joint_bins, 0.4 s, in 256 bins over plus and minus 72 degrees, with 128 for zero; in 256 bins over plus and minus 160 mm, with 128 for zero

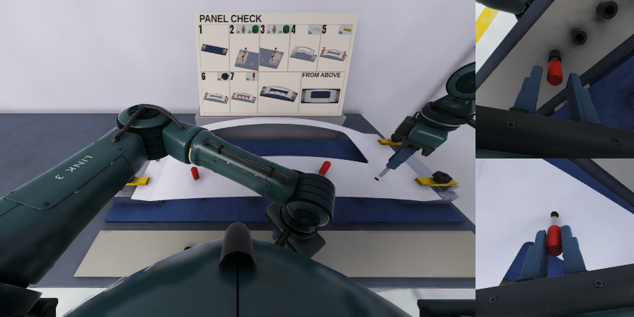R joints 85 80 -74 106 92 -100 -18, 399 -417 186, 0 0 -100, -70 71 0, 16. L joints 86 -8 -99 108 84 -84 60, 234 -109 72, 0 0 -100, 85 53 0, 31. Torso joints 361. Base. Head 0 46. Camera 110 0 494, 70 0 -72, 0 -100 0

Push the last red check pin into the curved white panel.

128 128 128 128 128 128 128 1 125 128 124 126 125 131 127 71 128 128 128 128 128 128
